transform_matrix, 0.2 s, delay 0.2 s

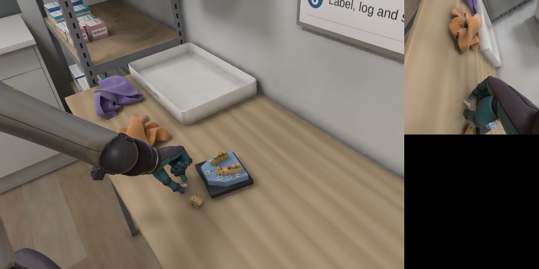R 474 125 16, 25 -34 -91, 80 60 0, 12, tips 15 28 124, 15 66 126, 6 42 72, -10 41 65, -21 40 58. Camera 134 -365 604, 53 60 -60, 68 -72 -12
matrix: -0.544 0.801 0.250 0.474 0.725 0.599 -0.341 0.125 -0.423 -0.005 -0.906 0.016; gripper: 0.012; thumb: 0.015 0.028 0.124; index: 0.015 0.066 0.126; middle: 0.006 0.042 0.072; ring: -0.010 0.041 0.065; little: -0.021 0.040 0.058

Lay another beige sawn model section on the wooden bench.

matrix: -0.512 0.826 0.234 0.481 0.747 0.563 -0.353 0.118 -0.423 -0.006 -0.906 0.073; middle: 0.006 0.044 0.075; ring: -0.010 0.041 0.066; little: -0.021 0.039 0.059
